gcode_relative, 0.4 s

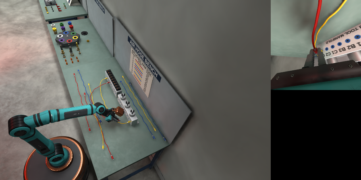R 634 -193 92, 49 -45 -75, 67 74 0, 12. Base. Camera 204 -811 1450, 45 45 -77, 78 -62 9

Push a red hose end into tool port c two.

G91 G1 X19.1 Y-8.2 Z-8.9 A-0.2 B0.0 C16.2 S0.3
